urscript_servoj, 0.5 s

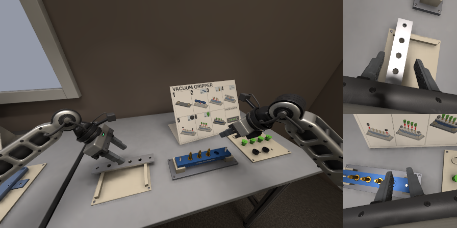R joints 29 53 -9 122 -116 90 10, 464 -268 136, 54 27 -80, 44 -90 0, 27. L joints 50 46 -43 104 -92 84 -38, 455 145 80, 7 -54 -84, -99 -13 0, 59. Torso joints 395. Base. Camera 130 -10 433, 86 -10 -50, -11 -99 0
servoj([0.5026, 0.9182, -0.1597, 2.1312, -2.0238, 1.5677, 0.1738]) # right
rq_move(193) # right
servoj([0.8774, 0.8094, -0.7491, 1.8155, -1.6136, 1.4671, -0.6552]) # left
rq_move(118) # left
set_torso([0.395])
set_base([0.000, 0.000, 0.0000])

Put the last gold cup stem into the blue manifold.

servoj([0.4041, 0.9904, -0.0420, 1.8319, -2.0522, 1.4194, 0.0300]) # right
servoj([0.8750, 0.8091, -0.7502, 1.8142, -1.6156, 1.4649, -0.6575]) # left
set_torso([0.397])
